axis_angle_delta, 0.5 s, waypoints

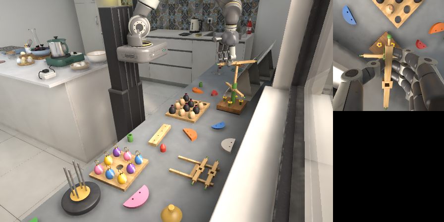R 543 172 1108, 0 7 -100, -64 77 5, 10, tips 0 -18 176, 30 16 178, 0 15 178, -30 16 178. Base. Camera 840 -1044 1451, -45 76 -48, 87 49 -3

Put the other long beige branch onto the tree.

position: -0.1 -0.1 -1.1; rotation: -0.07 -1.00 -0.06 0.2; gripper: 0.0; thumb: 0.0 1.4 -0.5; index: 0.0 -0.6 -0.2; middle: 0.0 -1.0 -0.4; ring: 0.0 -0.8 -0.3
base: 0.0 0.0 0.0
